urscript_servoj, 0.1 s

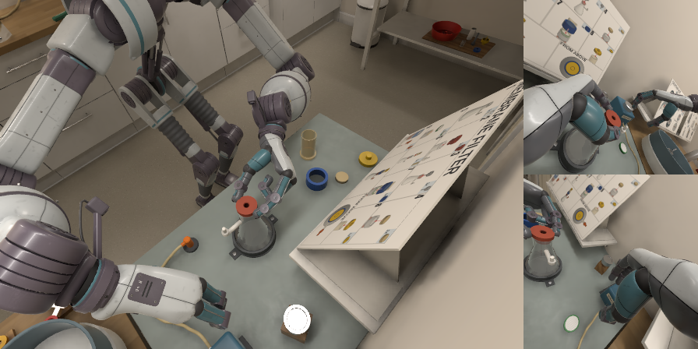R joints 39 71 14 96 83 -79 -18, 645 -633 1004, 0 0 -100, 94 34 0, 69, tips 21 13 153, 30 103 155, 6 103 155. L joints 73 4 -61 103 24 -41 98, 624 -409 996, -17 -95 -27, -98 17 0, 23, tips 22 -28 153, 23 -87 155, 9 -56 79. Torso joints 399. Camera 848 -641 1525, -37 47 -80, 86 51 -9
servoj([0.6740, 1.2307, 0.2513, 1.6736, 1.4509, -1.3785, -0.3073]) # right
rq_move(107) # right
set_thumb([0.021, 0.013, 0.153]) # right
set_index([0.030, 0.103, 0.155]) # right
set_middle([0.006, 0.103, 0.155]) # right
servoj([1.2712, 0.0671, -1.0593, 1.8023, 0.4227, -0.7192, 1.7084]) # left
rq_move(205) # left
set_thumb([0.022, -0.028, 0.153]) # left
set_index([0.023, -0.087, 0.155]) # left
set_middle([0.009, -0.056, 0.079]) # left
set_torso([0.399])

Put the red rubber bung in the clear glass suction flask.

servoj([0.6751, 1.2308, 0.2500, 1.6727, 1.4511, -1.3783, -0.3076]) # right
set_thumb([0.022, 0.013, 0.153]) # right
set_middle([0.006, 0.102, 0.154]) # right
servoj([1.2708, 0.0672, -1.0601, 1.8011, 0.4231, -0.7194, 1.7080]) # left
rq_move(236) # left
set_thumb([0.022, -0.029, 0.153]) # left
set_index([0.023, -0.086, 0.155]) # left
